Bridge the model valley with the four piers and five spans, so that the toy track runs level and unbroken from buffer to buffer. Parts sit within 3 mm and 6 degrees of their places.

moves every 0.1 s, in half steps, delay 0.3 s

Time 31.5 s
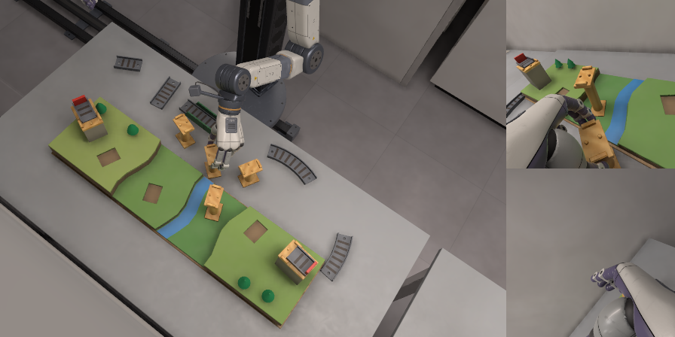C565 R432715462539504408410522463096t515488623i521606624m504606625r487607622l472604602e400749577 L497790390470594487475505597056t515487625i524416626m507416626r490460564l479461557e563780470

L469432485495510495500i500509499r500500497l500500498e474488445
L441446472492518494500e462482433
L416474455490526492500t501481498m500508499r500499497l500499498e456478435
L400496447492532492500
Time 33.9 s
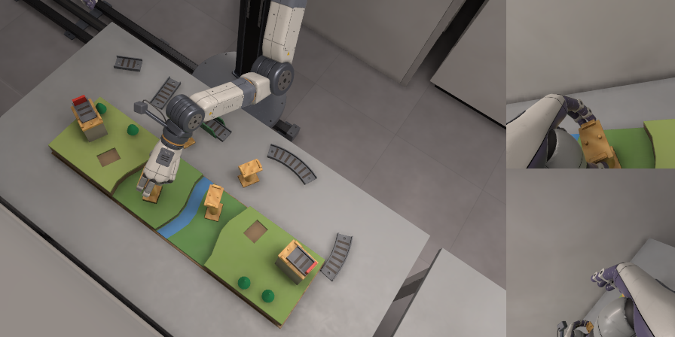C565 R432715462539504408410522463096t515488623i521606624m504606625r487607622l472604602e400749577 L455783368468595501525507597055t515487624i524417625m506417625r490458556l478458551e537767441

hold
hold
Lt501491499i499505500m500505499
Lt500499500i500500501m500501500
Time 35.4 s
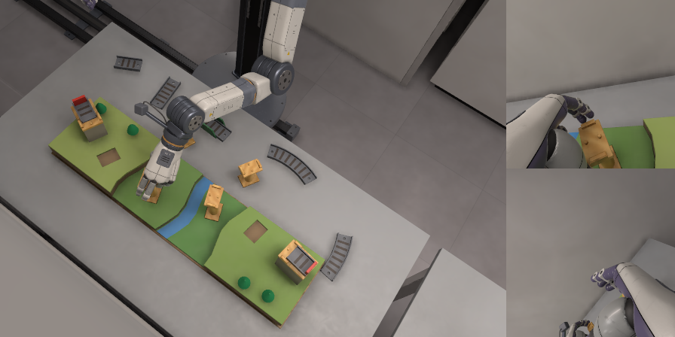C565 R432715462539504408410522463096t515488623i521606624m504606625r487607622l472604602e400749577 L455783368468595501525507597079t515500624i524406625m506406625r490460562l478460557e537767442

L506492515474570496500r500500502
L503500503468596498500
L503500497468602498500
L503500497469600500500
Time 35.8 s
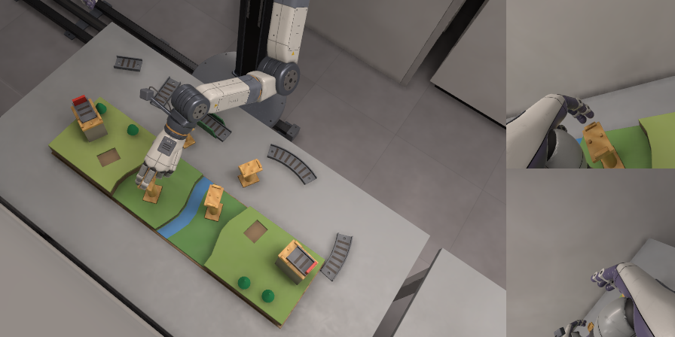C565 R432715462539503408410522463096t515488623i521606624m504606625r487607622l472604602e400749577 L457777373470595497547517587078t515500625i524406625m506406625r490460565l478461559e546767440

L501498498469596500500
L500498498471594499500
L499498496471598499500
L500500498469602500500
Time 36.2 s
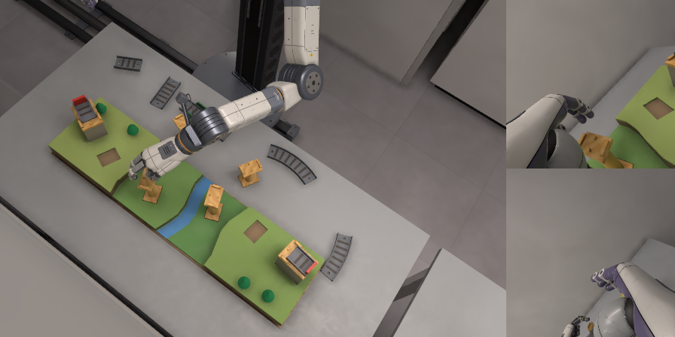C565 R433715462539504408410521463096t515488623i521606624m504606625r487607622l472604602e400749577 L457778373470595497588528539078t515500625i524406625m506406625r490460566l478461560e555759431

L507500519468584498500
L519502551472554495500
L532508576475534490500
L539512587475530490500
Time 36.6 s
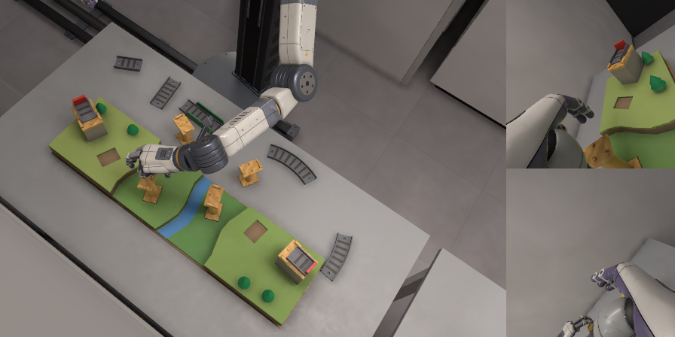C565 R432715462539504408410522463096t515488623i521606624m504606625r487607622l472604602e400749577 L457777373469595496589527464078t515500625i524406625m506406625r490460566l478461560e547748422

L540516593477532491500
L539518597482534494500
L542518599486536495500
L544518600491538496500
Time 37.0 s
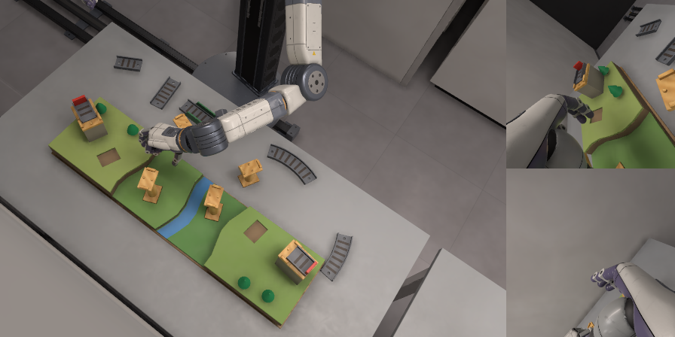C565 R433715462539503408410521462096t515488623i521606624m504606625r487607622l472604602e400749577 L464779387473595486581514443078t515500625i524406625m506406625r490460566l478461560e556750424

L540522591496536499500
L530528571498528500500
L519524543500518500500
L509512518e513496501
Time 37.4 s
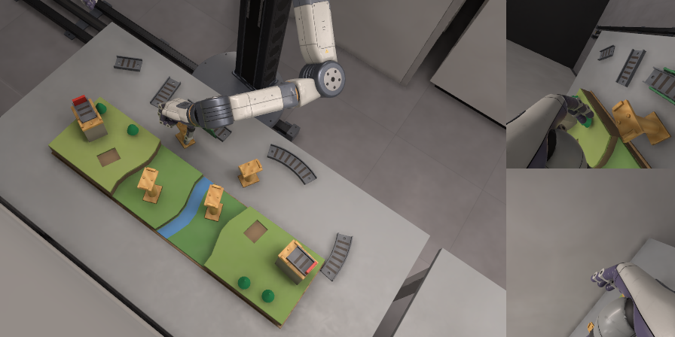C565 R433715462539503408410521462096t515488623i521606624m504606625r487607622l472604602e400749577 L473783409471594484562505421078t515500625i524406625m506406625r490460566l478461560e571753429

hold
hold
hold
L500516500t500499500i500501500
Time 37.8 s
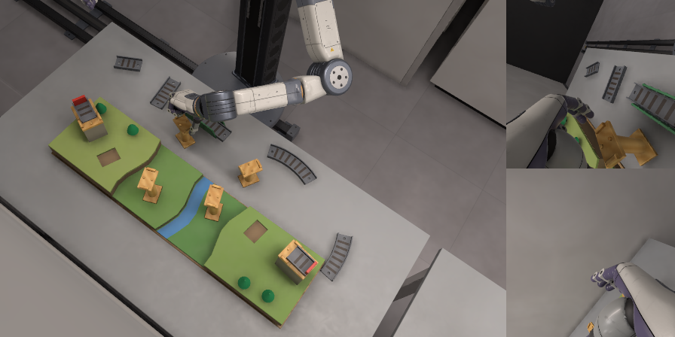C565 R432715462539504408410522463096t515488623i521606624m504606625r487607622l472604602e400749577 L476786415470594486555505417078t515500625i524406625m506406625r490460566l478461560e574753431

L500532500t500494501i500503501m500503500r500500499l501500499
L500538500t500498500i500502500r500499500l501500500
L500530500t500495500i500503500m500503500l500500499
L500516500t501489500i500506500m500505500r500499498l500500498
L500506500t500502500i500499500m500499500r500500501l500500501
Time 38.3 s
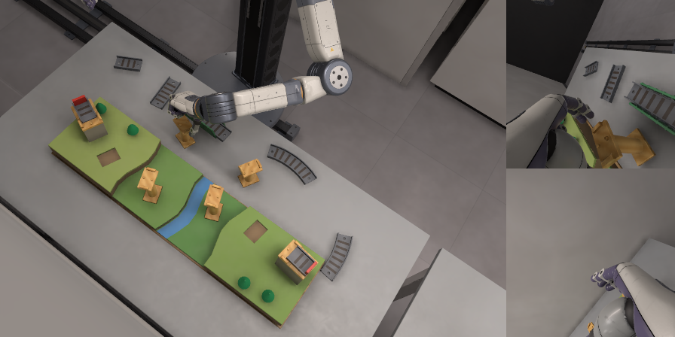C565 R432715462539504408410522463096t515488623i521606624m504606625r487607622l472604602e400749577 L475789415470594486555506417076t515498625i524407626m506407625r490460566l479461560e574753431

Li500498500m500499500l500500501
hold
Lm500499500
Lt500491500i500511500m500512500
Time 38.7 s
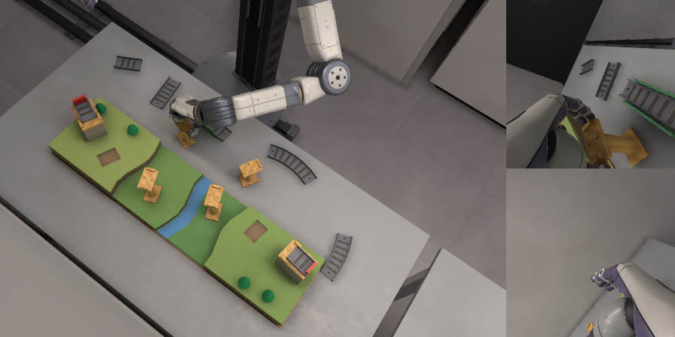C565 R432715462539504408410522463096t515488623i521606624m504606625r487607622l472604602e400749577 L475793415470594486555506417064t515490625i524412626m506411625r490459565l479461558e574755432

hold
Lt500491500i500510500
Lt500498500i500504500m500501500
Lt500497499i500501499m500503499r500500499
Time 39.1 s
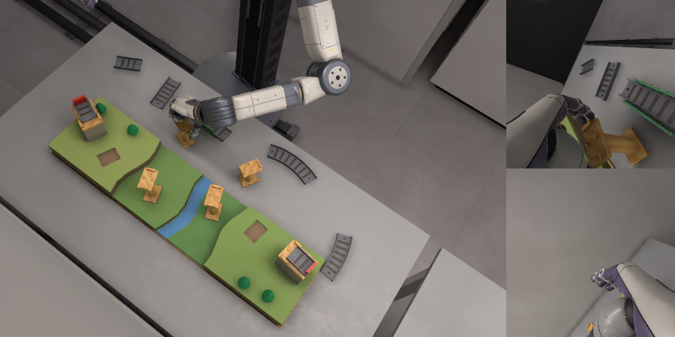C565 R432715462539504408410522463096t515488623i521606624m504606625r487607622l472604602e400749577 L475793415470594486555505417064t515493625i524415626m506415626r490460566l478461560e574755432

Lt501490499i499504499m500506498r500500497l501500497
Lt501483498i499507499m500509498
Lm500508499r500500497
L501488498500498500500t500482498i500510499m500510498r500500497l501500497
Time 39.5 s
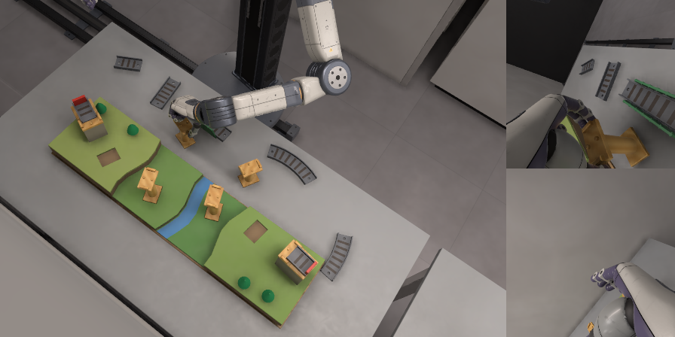C565 R432715462539504408410522463096t515488623i521606624m504606625r487607622l472604602e400749577 L475793415470594486555505417057t515491624i524419625m506419625r490460565l479461559e574755432

L508468490500492500500t500482498m500511498r500500497
L516448475500482500500r500500497
L528436458500472500500r500500497l500500498
L538432445500464502500
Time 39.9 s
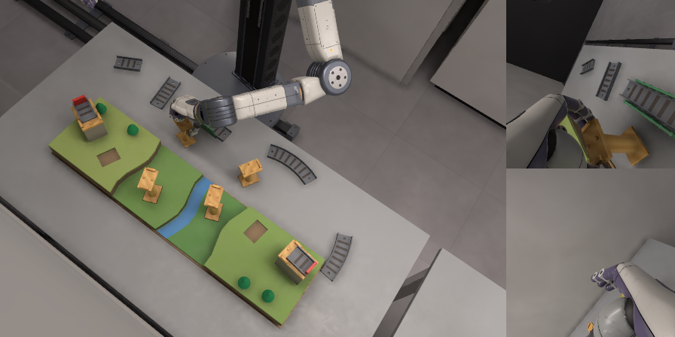C565 R432715462539504408410522463096t515488623i521606624m504606625r487607622l472604602e400749577 L476792415470594486556506417055t515490624i524420625m507420625r490460562l479461556e574754432

L543432442500460502500m499510498r500499497l500500498
L541434442500460502500
L538434441500460502500
L538434441500460502500t501482498r499499499l500499499
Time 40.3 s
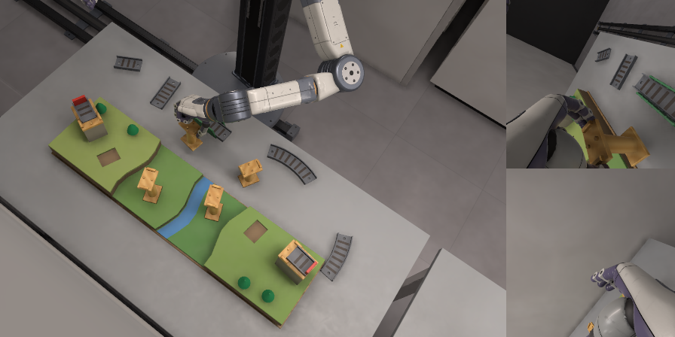C565 R432715462539504408410522463096t515488623i521606624m504606625r487607622l472604602e400749577 L482779405473594480572506431055t515490624i524420625m507420625r490460559l479461553e580749430

L538434441500460502500
L541434442500460502500
L540432440501460504500r500499499l500499499
L540434440502460501500
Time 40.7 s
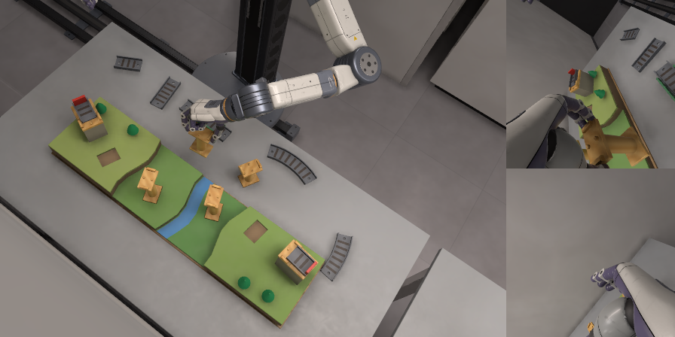C565 R432715462539504408410522463096t515488623i521606624m504606625r487607622l472604602e400749577 L490766393478594474588507454055t515490624i524420625m506420625r490459557l479460552e589741430

L540434440502458501500
L540434440502458501500
L538440441500460502500
L538462441502460500500
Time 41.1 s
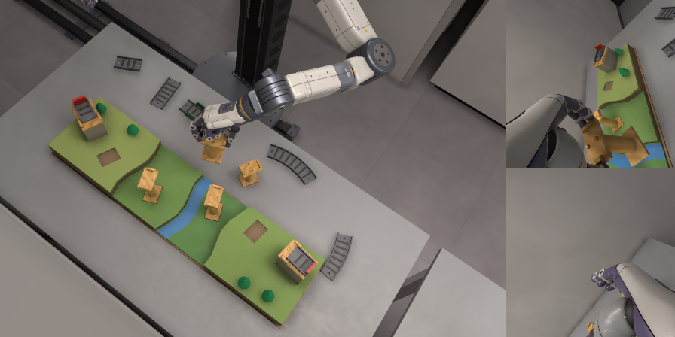C565 R433715462539504408410521463096t515488623i521606624m504606625r487607622l472604602e400749577 L499752381485594470598509481055t515490624i524420625m506420625r490458556l478459551e595732429

L538498441502460500500
L538532441502460500500
L538552439501460498500
L538562441501460498500
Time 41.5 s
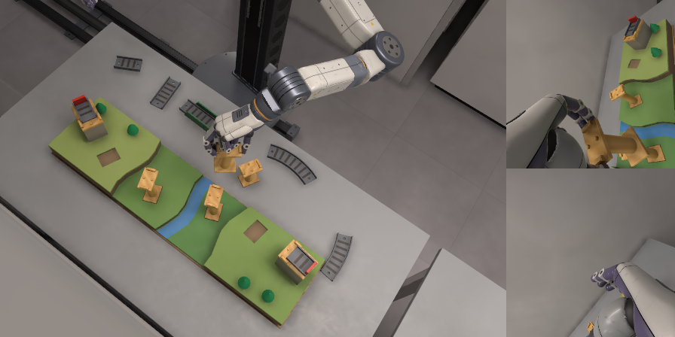C565 R432715462539503408410522463096t515488623i521606624m504606625r487607622l472604602e400749577 L508743367494595469599510513055t515490624i524420625m506420625r490458556l478459551e598725428

L538564441499460496500
L537566441499460496500
L537564441499460496500
L537568441499460494500
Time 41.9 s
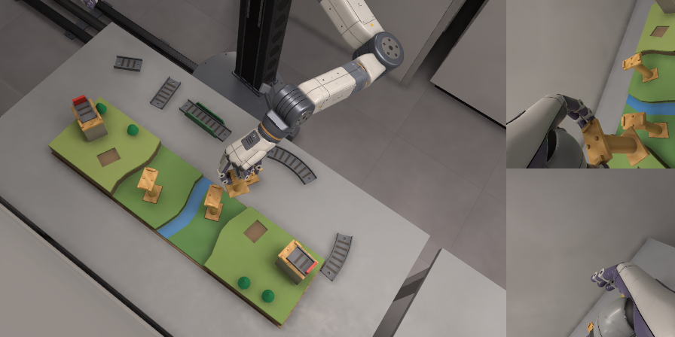C565 R433715462539504408410522463096t515488623i521606624m504606625r487607622l472604602e400749577 L515753357503595470593509537055t515490624i524420625m506420625r490458556l478459551e598727429

L537574441499460494500
L529574453499468494500
L518574473499480496500
L507556488
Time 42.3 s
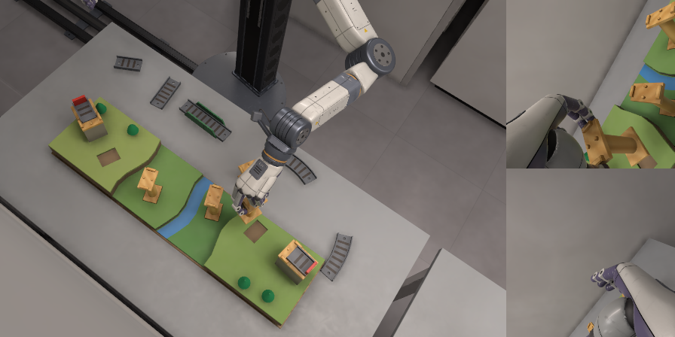C565 R432715462539504408410522463096t515488623i521606624m504606625r487607622l472604602e400749577 L523766345514595472579506561055t515490624i524420625m506420625r490458556l478459551e595732429

L501530498498498499500
hold
hold
hold
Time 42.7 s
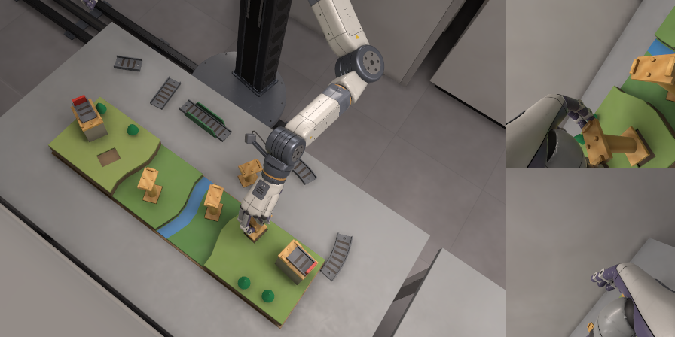C565 R432715462539504408410522463096t515488623i521606624m504606625r487607622l472604602e400749577 L527779339519595474571505570055t515490624i524420625m506420625r490458556l478459551e590739429

L500506500501500498500
L500514500503500495500
L498516500
L500516500
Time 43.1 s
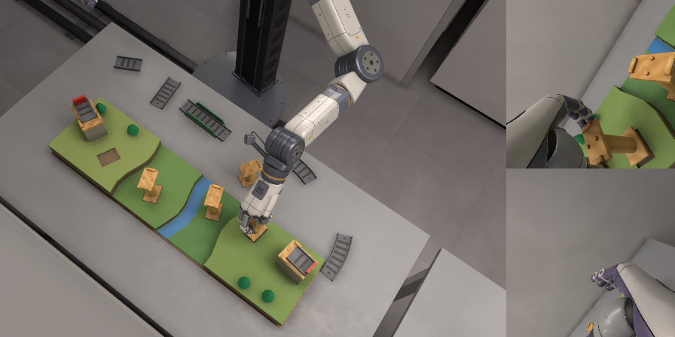C565 R432715462539504408410522463096t515488623i521606624m504606625r487607622l472604602e400749577 L527780339520594473571505570055t515490624i524420625m506420625r490458556l478459551e590739429

L500514500
L500514500
L500510500
L500504500
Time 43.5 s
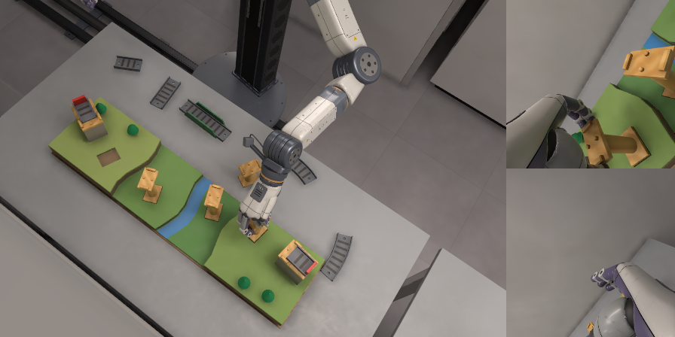C565 R432715462539504408410522463096t515488623i521606624m504606625r487607622l472604602e400749577 L527783339522594474571503571055t515490624i524420625m506420625r490458556l478459551e589740429

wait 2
Lt500491500i499505500m500505500
Lt501500500i500501500m500501500
Lt500502500i500498500m500498500
Lt500504500i500496500m500496500
Lt500509500i500488500m500488500r500501502l500501501
Lt500510500i500488500m500488500r500503503l501502505
Lt500505500r500501506l500501504
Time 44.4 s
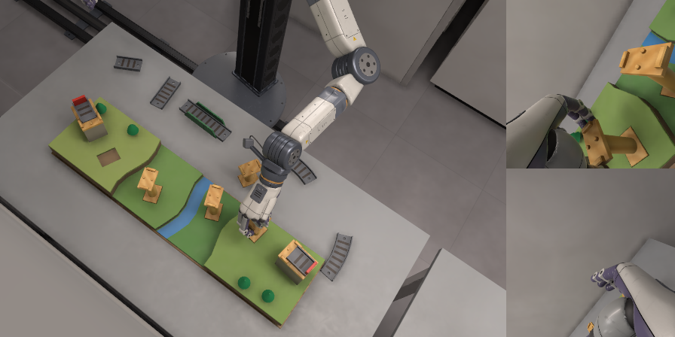C565 R432715462539504408410522463096t515488623i521606624m504606625r487607622l472604602e400749577 L527784339521594474571503571058t515492624i524419625m506419625r490458556l478459551e588741430

Li500497500m500497500r500501504
L499490502r500500503l500500502
L500470506500502500500t500499500r500500502
L501460527499508504500r500500502
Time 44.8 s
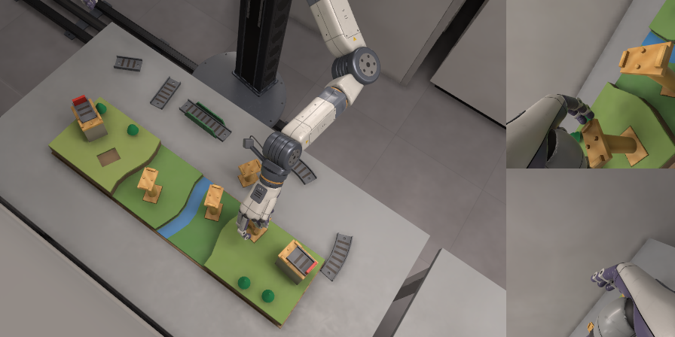C565 R432715462539504408410522463096t515488623i521606624m504606625r487607622l472604602e400749577 L527784339522594474571503571079t515501624i524407625m506407625r490460560l478461554e588741430

L499466560499516511500r500500502l501500502e559480530
L496482590498522515500r500500502e572482548
L495498602497526513500r500500502e571490558
L494510605498526509500r500500502l500500502
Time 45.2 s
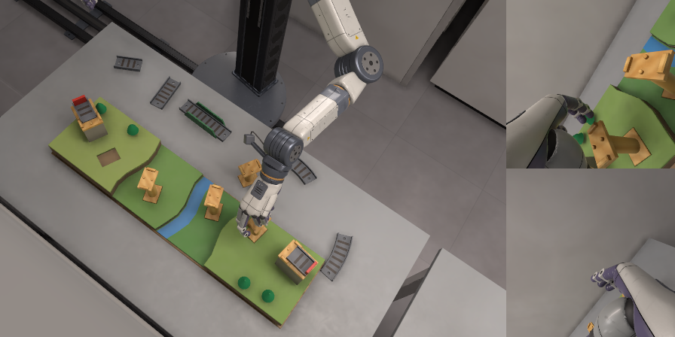C565 R432715462539504408410522463096t515488623i521606624m504606625r487607622l472604602e400749577 L527779343519594473573505568079t515500624i524406625m506406626r490460563l478461557e595738432

L492516605499524502500
L491520601500522494500
L490526599501522489500
L492538583503518489500
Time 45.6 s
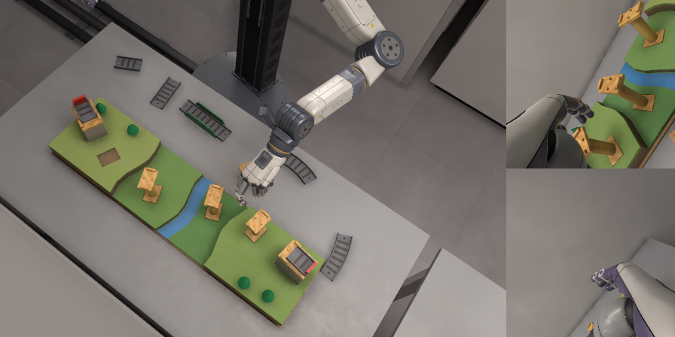C565 R433715462539504408410521462096t515488623i521606624m504606625r487607622l472604602e400749577 L525779363506595469583512554079t515500624i524406625m506406626r490460566l479461559e607737444

L497548552502510491500
L498544525501506496500
L498524509
hold
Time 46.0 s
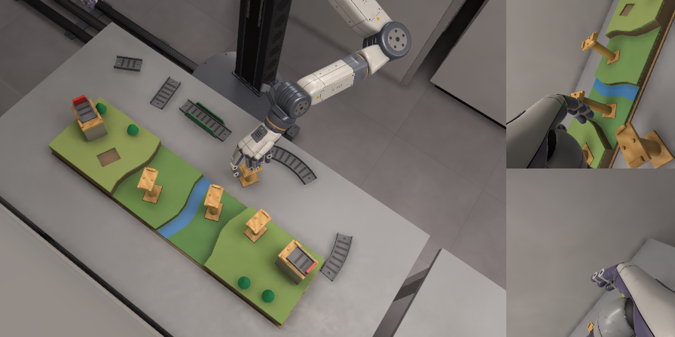C565 R432715462539503408410521463096t515488623i521606624m504606625r487607622l472604602e400749577 L524783380508594468590507543079t515500624i524406625m506406626r490460566l479461560e611738449

hold
L500520500502498500500i500501500
L500536498t500494501i499503501m500503500r500500499l500500499
L500540498t500499500i500501500m500500499r500499500l501500500
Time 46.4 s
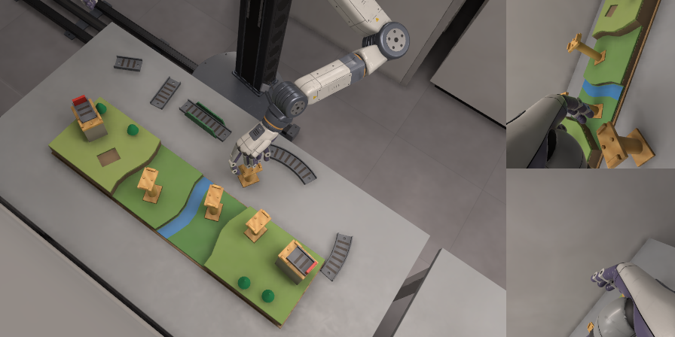C565 R432715462539504408410522463096t515488623i521606624m504606625r487607622l472604602e400749577 L523789383509594468591505541079t515500624i524406625m506406626r490460566l479461560e611740451

L500530500t500494500i500503500m500503499r500500499l500500499
L500518502t500489500i500506500m500505500r500500497l500500498
Lt500502500i500499500m500501501r500501500l500500501
L500500500t500504500i500498500r500500501
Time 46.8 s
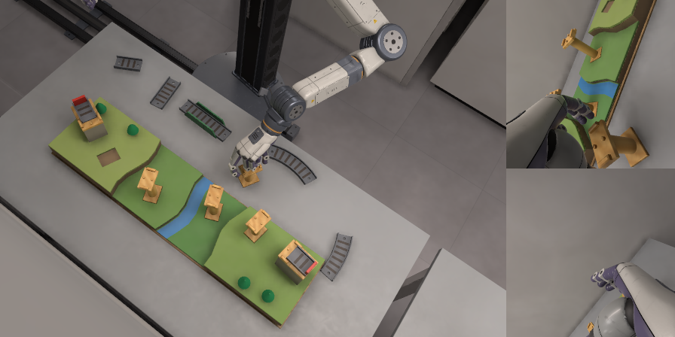C565 R432715462539504408410522463096t515488623i521606624m504606625r487607622l472604602e400749577 L523795383509595469591505542074t515497625i524408626m506408625r490460566l479461559e609743452

hold
hold
Lt500491500i500511500m500512500
hold
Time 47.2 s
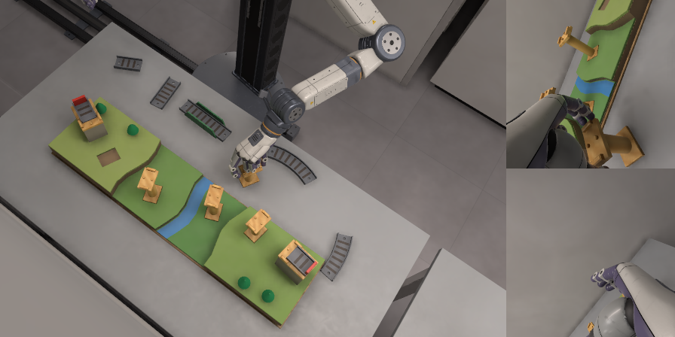C565 R433715462539504408410522463096t515488623i521606624m504606625r487607622l472604602e400749577 L523797383509595469591505542071t515495625i524409626m506410626r490460565l479461559e609743452

Lt500491499i500510499
Lt500503499m500501499
Lt500498500i500501500m500503499l500500499
Lt500490500i499503500m500505499r500500498l500500497
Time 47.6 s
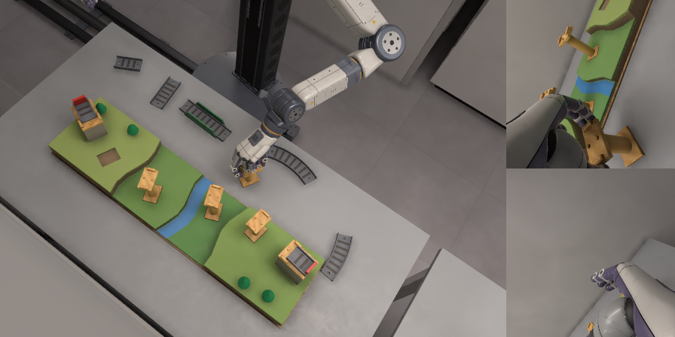C565 R433715462539504408410522463096t515488623i521606624m504606625r487607622l472604602e400749577 L523797383509595469591505542058t515491625i524418626m506418626r490460566l479461560e609743452

Lt501482499i499505500m500508498r500500497l501500497
Li499506499m500508498
L498488500t501482498i500509499m500511498r500500497l501499497
L494466501r500500497
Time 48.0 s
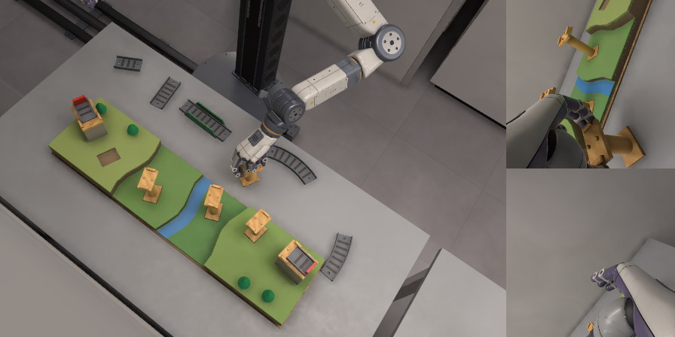C565 R432715462539504408410522463096t515488623i521606624m504606625r487607622l472604602e400749577 L523797383509595469591505542057t515491625i524419625m506419625r490460565l478461558e609743452

L472450503501500506500
L436446506501500512500t500482498r500500497l500500498
L405452508503500518500
L391464509503500518500
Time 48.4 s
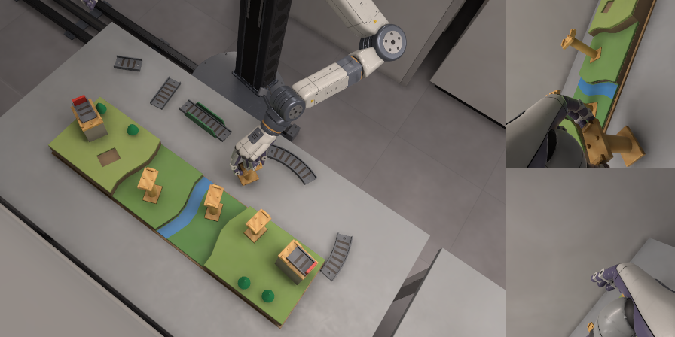C565 R433715462539504408410522463096t515488623i521606624m504606625r487607622l472604602e400749577 L523793383509595469591505542055t515490625i524420625m507420625r490460561l479460555e610742452

L387472508503500518500m499511498r500499498l500499498
L385474511502500516500
L385474511502500514500
L385476511501498510500r499499498l500499499
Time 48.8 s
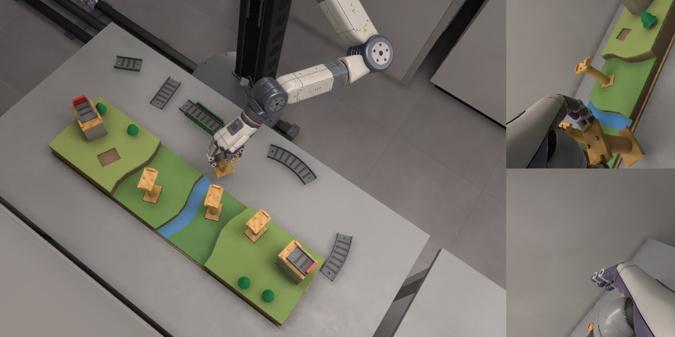C565 R432715462539504408410522463096t515488623i521606624m504606625r487607622l472604602e400749577 L503784385498596471590515542055t515490625i524420625m507420625r490460559l479460553e602747446

L383476509501498506500
L381474510500498502500
L383476509500496498500r500498499
L381476512499496494500
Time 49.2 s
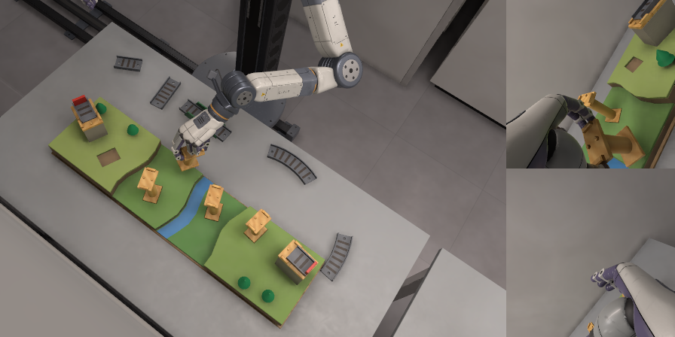C565 R433715462539504408410522463096t515488623i521606624m504606625r487607622l472604602e400749577 L477779387490595472588522543055t515490625i524420625m506420625r490459556l478458551e577759439

L381480512499496490500
L381488512499494488500
L379502512498494484500
L379514512497494482500
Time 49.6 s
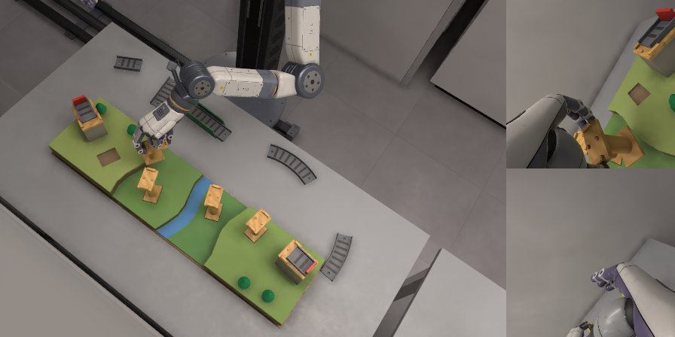C565 R433715462539504408410522463096t515488623i521606624m504606625r487607622l472604602e400749577 L456774389494596472587519545055t515490625i524420625m506420625r490457556l478458551e557762436

L391524511497496482500
L415532507497496486500
L448528505498498490500
L478516502
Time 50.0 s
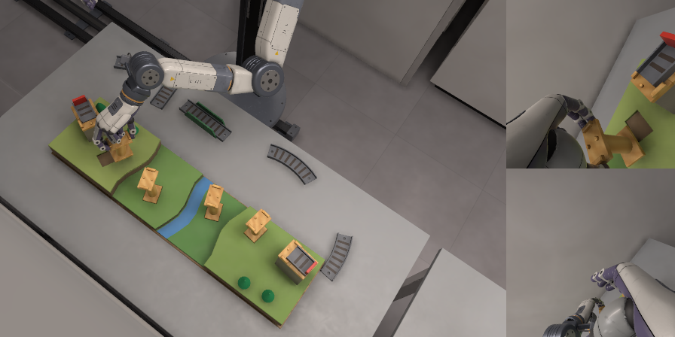C565 R432715462539504408410522463096t515488623i521606624m504606625r487607622l472604602e400749577 L429776392508595471587508549055t515490625i524420625m506420625r490457556l478458551e523758435

hold
hold
hold
L498508499
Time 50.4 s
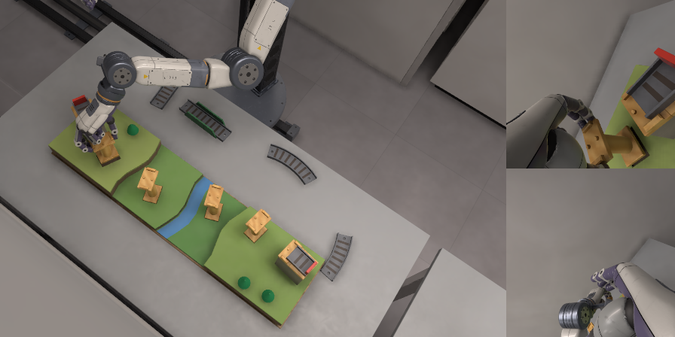C565 R432715462539503408410522463096t515488623i521606624m504606625r487607622l472604602e400749577 L422780392513595470587504550055t515490625i524420625m506420625r490457556l478458551e515755437

L498514499500500498500
L498516499
L500514500
L500514500
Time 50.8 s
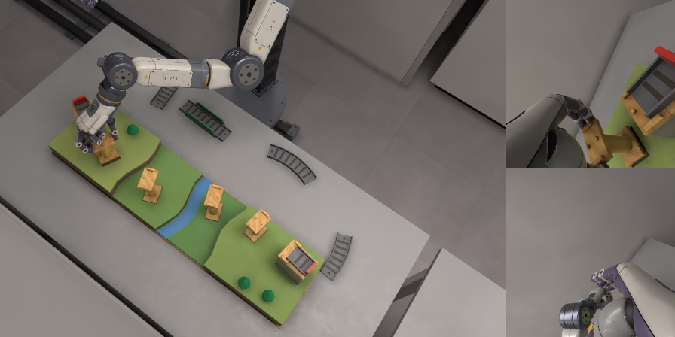C565 R432715462539504408410522463096t515488623i521606624m504606625r487607622l472604602e400749577 L422781392512595470587504550055t515490625i524420625m506420625r490457556l478458551e515756437

L500516500
L500510500
hold
hold
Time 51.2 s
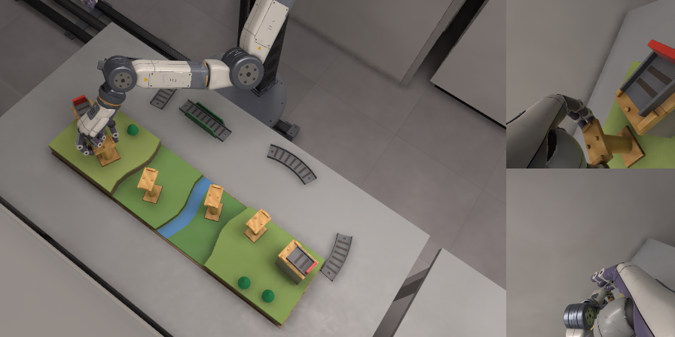C565 R433715462539504408410522463096t515488623i521606624m504606625r487607622l472604602e400749577 L422784392513594470587504550055t515490625i524420625m506420625r490457556l478458551e515756438

hold
Lt500491500i500504500m500506499
Lt500501500i500501500m500501500
Lt500502500i500498500m500498500
Lt500504500i500496500m500496500
Lt500508500i500489500m500488500r500501502l500501501
Li500490500r500504503l500500503
Lt500503500m500493500r500501505l500501504
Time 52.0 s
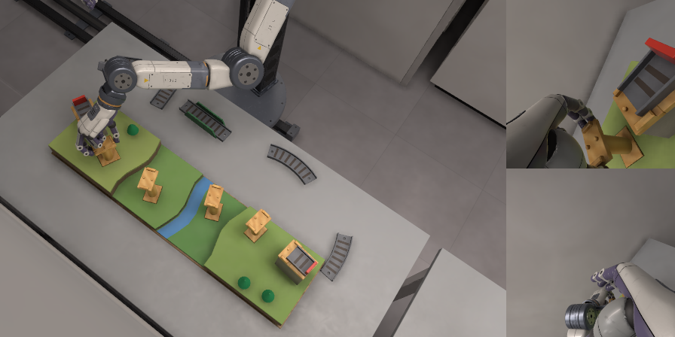C565 R432715462539504408410522463096t515488623i521606624m504606625r487607622l472604602e400749577 L422785392513594470587504550060t515493625i524418625m506418626r490457556l478458551e515757438

Li500498500r500501503l501503504
L499488504500504500500r500499505l501502505
L501470512502510501500r500501505
L502454524503518503500
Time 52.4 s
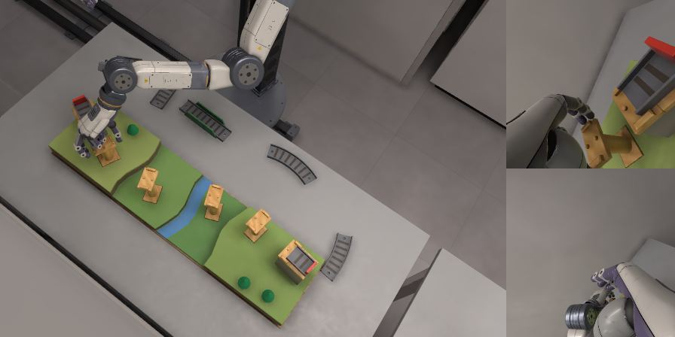C565 R432715462539504408410522463096t515488623i521606624m504606625r487607622l472604602e400749577 L422785392513594470587504550076t515499625i524408625m506408626r490459560l478459554e515757438

L504446538506528507500r500500502l500500502
L506446548508536508500r500500501
L507448552508538508500r500500501
L505452552506538509500
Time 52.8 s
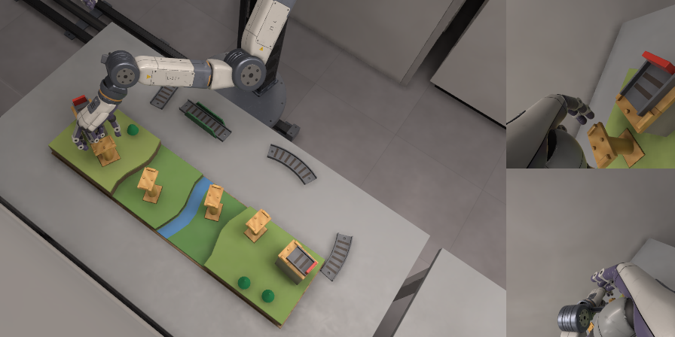C565 R432715462539504408410522463096t515488623i521606624m504606625r487607622l472604602e400749577 L422778395509595470591505542075t514498625i524408625m506408626r490460565l479461559e517756437

L504450555504540509500
L504450555504540509500
L505450552504540507500
L505450552502540508500
